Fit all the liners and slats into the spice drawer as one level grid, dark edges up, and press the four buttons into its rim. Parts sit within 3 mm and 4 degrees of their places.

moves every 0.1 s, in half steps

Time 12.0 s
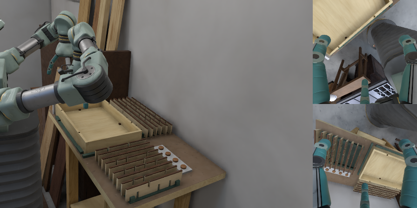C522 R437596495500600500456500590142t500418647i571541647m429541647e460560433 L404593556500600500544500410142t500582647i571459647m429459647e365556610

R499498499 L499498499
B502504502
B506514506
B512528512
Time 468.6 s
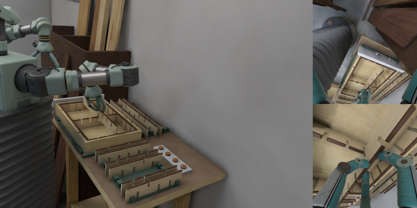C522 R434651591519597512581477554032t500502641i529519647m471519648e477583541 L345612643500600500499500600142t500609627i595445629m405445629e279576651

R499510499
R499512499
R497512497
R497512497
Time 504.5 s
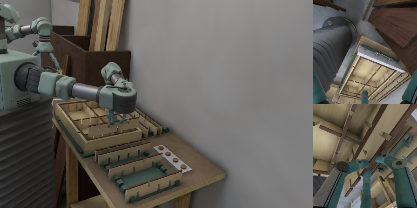C522 R464643548515597479553474419022t500502642i521518648m479518647e479594495 L346612643500600500499500600142t500609627i595445629m405445629e279576652

R435496591e516494631
R434494589e507478632
R431494589e499472632
R432494591e493468629 Le503504500
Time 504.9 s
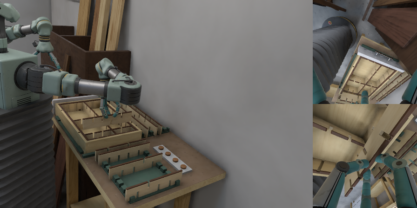C522 R455643562515597479553474420022t500502642i521518648m479518647e481592517 L346611643500600500499500600142t500609627i595445629m405445629e279575652

R435494591
R439494592
R438494593
R438496593
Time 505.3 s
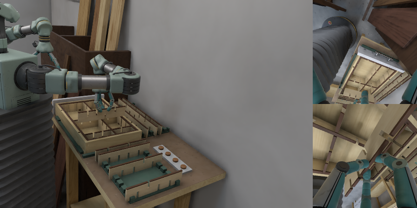C522 R444642578515597479553474420022t500502642i521518648m479518647e478590538 L345612643500600500499500600142t500609627i595445629m405445629e279576652

R435498591
R435498588
R435498588
R438498588e446484596
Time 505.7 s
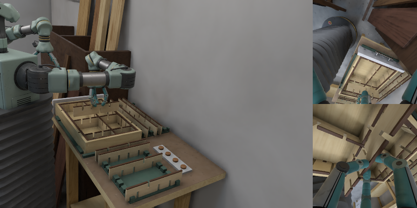C522 R433642596515597479553474420022t500501642i521518648m479518647e471590556 L345612643500600500499500600142t500609627i595445629m405445629e279576652

R441496585
R441496585
R438502585
R437502589
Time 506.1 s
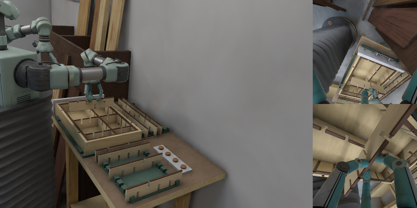C522 R423643611515596479553474420022t500501642i521518648m479518647e461587572 L345612643500600500499500600142t500609627i595445629m405445629e279575652

R438498591
R442500584
R448502572
R458504554
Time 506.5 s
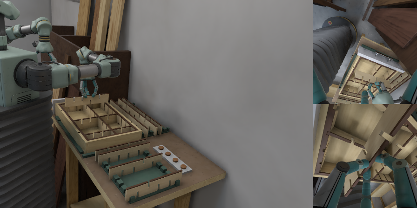C522 R413643626515596479553474420022t500502642i521518648m479518647e449587584 L345612643500600500499500600142t500609627i595445629m405445629e279575652

R469502537
R482500518
hold
hold
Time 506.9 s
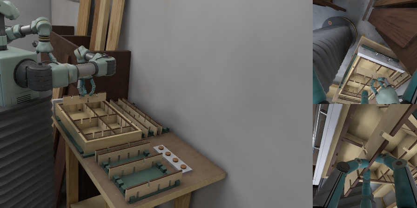C522 R408644631515597479553474420021t500501642i521518648m479518647e444586588 L345612643500600500499500600142t500609627i595445629m405445629e279575652

hold
hold
hold
R501498496
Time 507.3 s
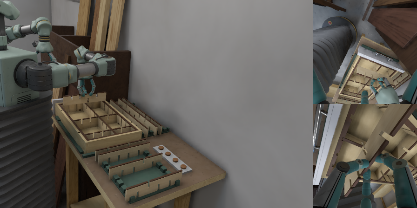C522 R408644631515597479553474419022t500502642i521518648m479518647e444587588 L345612643500600500499500600142t500609627i595445629m405445629e279575652

hold
R503498494
hold
hold
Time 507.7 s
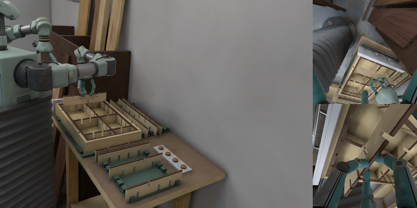C522 R409644631515597479553474419021t500501642i521518648m479518647e444587588 L345612643500600500499500600142t500609627i595445629m405445629e279575652

hold
hold
R500498497
R500500497
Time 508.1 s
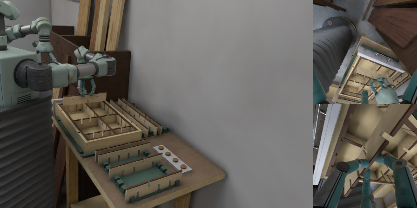C522 R409644631515597479553474419022t500502642i521518648m479518647e444587588 L345612643500600500499500600142t500609627i595445629m405445629e279575652

R500502497
R500502497500498500500
R499504496
R499504496
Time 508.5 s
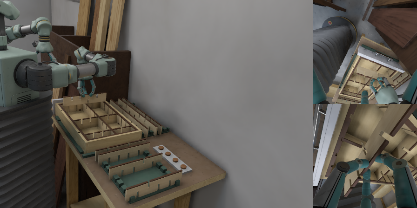C522 R409645631515597479554474420022t500501642i521518648m479518647e444587588 L345612643500600500499500600142t500609627i595445629m405445629e279575652

R497506494
R499504496
R499504496
hold
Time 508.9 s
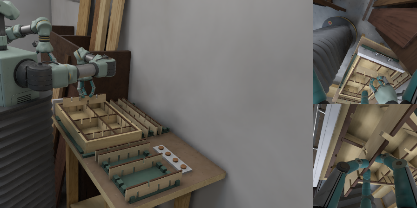C522 R408646630516597479554474420022t500501642i521518648m479518647e444588588 L345612643500600500499500600142t500609627i595445629m405445629e279575652

hold
hold
hold
hold
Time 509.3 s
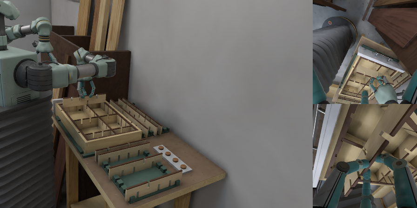C522 R408646630516597479554474420022t500502642i521518648m479518647e444588588 L345612643500600500499500600142t500609627i595445629m405445629e279575652

R501498496499500499500
R499498496
hold
R497496497499500499500
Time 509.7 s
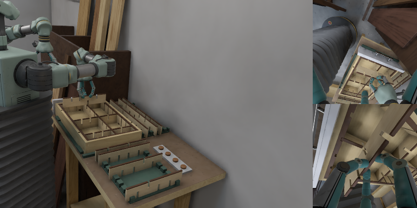C522 R408647630516596479554473420022t500501642i521518648m479518647e444588588 L345612643500600500499500600142t500609627i595445629m405445629e279575652

R497498497497500497500
R497498497496500499500
R497500497496500499500
hold
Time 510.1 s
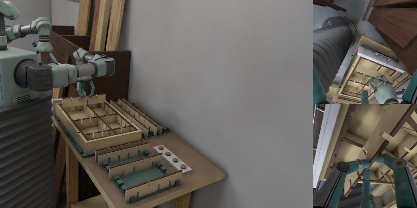C522 R408647630517596477554471421022t500502642i521518648m479518647e443588589 L345612643500600500499500600142t500609627i595445629m405445629e279575652

hold
R501498496
hold
hold
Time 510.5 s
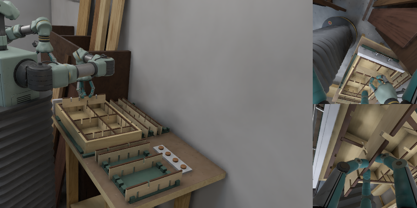C522 R408647630517596476554471421021t500501642i521518648m479518647e442588589 L345612643500600500499500600142t500609627i595445629m405445629e279575652

Rt500498501i501490497m500490499
Ri501486496m500485498
Rt500498500m502484497
Rt500504497i500485495m503484496
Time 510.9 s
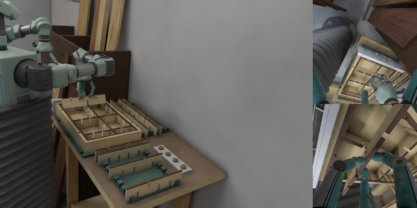C522 R408647630517596476554471421022t500491646i522511646m478510647e442588589 L345612643500600500499500600142t500609627i595445629m405445629e279575652

Rt500510495m503486496
Ri498490498m504490496
hold
hold
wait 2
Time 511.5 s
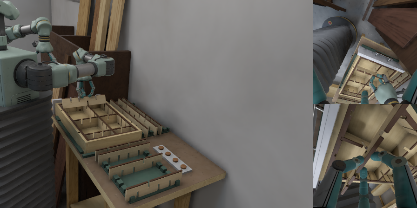C522 R408647630517596476554470421022t500490647i522509646m479509646e442588589 L345612643500600500499500600142t500609627i595445629m405445629e279575652

R501496499
R500492497
R500488497
R500488494506500503500
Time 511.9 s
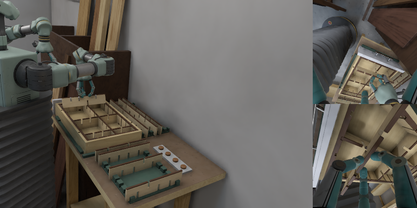C522 R408646630517596476554471421022t500490647i522509646m479508646e442587590 L345612643500600500499500600142t500609627i595445629m405445629e279575652

R503488492510500507500
R504492490516498510500
R506494489518498513500
R507496490520498514500
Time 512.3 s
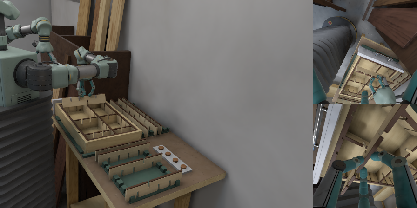C522 R408645629512598485556481419022t500490647i522509646m479508646e447589586 L345612643500600500499500600142t500609627i595445629m405445629e279575652

R506496489520500514500
R504496490518500513500
R504496490518500513500
R506496492518498513500
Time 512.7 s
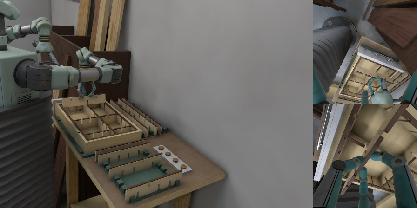C522 R409645628505600496557494418022t500490647i522509646m479508646e453593580 L345612643500600500499500600142t500609627i595445629m405445629e279575652

R506496492517498511500
R504496493514500508500
R503498494510500507500
R501498496507500504500
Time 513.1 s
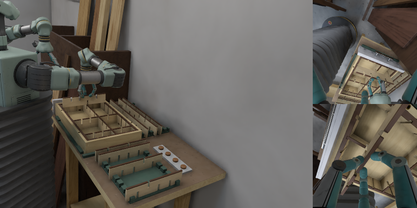C522 R409645628499600504557504418022t500490647i522509646m479508646e457596576 L345612643500600500499500600142t500609627i595445629m405445629e279575652

hold
hold
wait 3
R500498497501500501500
R499498499
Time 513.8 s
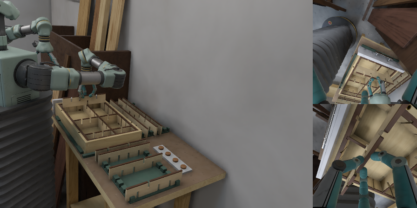C522 R409645628499600505557505418022t500490647i522509646m479508646e458597575 L345612643500600500499500600142t500609627i595445629m405445629e279575652

R497498497
R497496497501500501500
R496498496504500501500
hold
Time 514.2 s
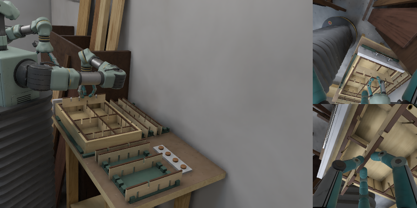C522 R409645628498600506557506418022t500490647i522509646m479508646e458598574 L345612643500600500499500600142t500609627i595445629m405445629e279575652

R499500496504500501500
hold
hold
hold
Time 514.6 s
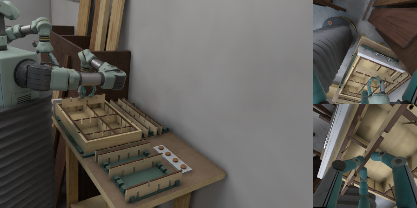C522 R409645628497600508557508418022t500490647i522509646m479508646e459599573 L345612643500600500499500600142t500609627i595445629m405445629e279575652

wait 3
R501496499
R503496497
hold
R501500496
hold
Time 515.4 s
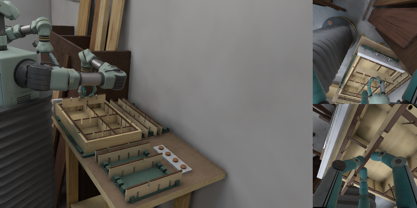C522 R409645628497600508557508418022t500490647i522509646m479508646e459599573 L345612643500600500499500600142t500609627i595445629m405445629e279575652

R500502497
R499502499
hold
R499500499
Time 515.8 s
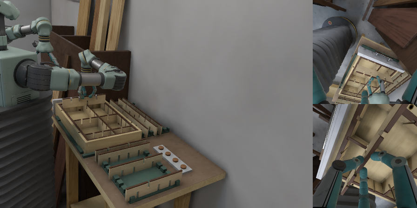C522 R409646628497600508557508418022t500490647i522509646m479508646e459599573 L345612643500600500499500600142t500609627i595445629m405445629e279575652

hold
hold
R500500497
hold
hold
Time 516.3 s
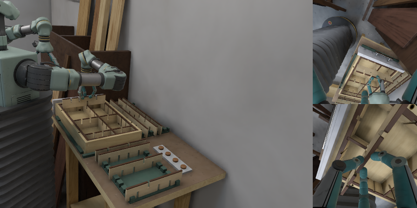C522 R409647628497600508557508418022t500490647i522509646m479508646e459599573 L345612643500600500499500600142t500609627i595445629m405445629e279575652

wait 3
R500500500
R500502500
R499506499
R500506497
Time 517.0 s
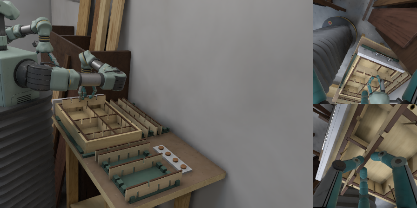C522 R409647628497600508557508418022t500490647i522509646m479508646e459600573 L345612643500600500499500600142t500609627i595445629m405445629e279575652

R499508496
R500508497
R500510497e497518500
R500510497
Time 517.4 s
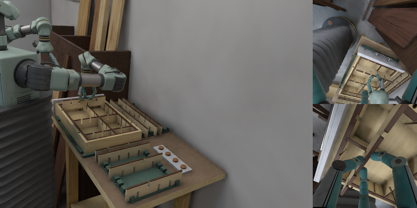C522 R409649628497600508557508418022t500490647i522509646m479508646e459601573 L345612643500600500499500600142t500609627i595445629m405445629e279575652

R500510497
R500508497
R500510497
R499512496
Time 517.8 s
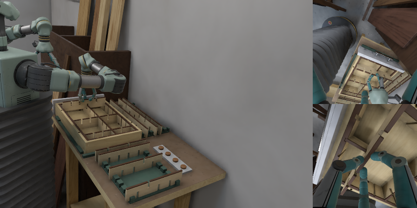C522 R409651628497600508557508418022t500490647i522509646m479508646e459603573 L345612643500600500499500600142t500609627i595445629m405445629e279575652

R499512496
R499512499
R499510499
R499510499
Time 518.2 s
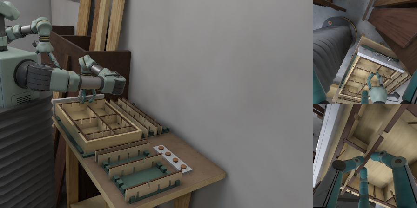C522 R409654628497600508557508418022t500490647i522509646m479508646e459605572 L345612643500600500499500600142t500609627i595445629m405445629e279575652

R499508499
R499496499
hold
hold
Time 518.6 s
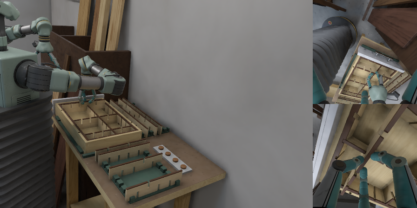C522 R409654628497600508557508418022t500490647i522509646m479509646e459605572 L345612643500600500499500600142t500609627i595445629m405445629e279575652

hold
hold
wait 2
R500498497
hold
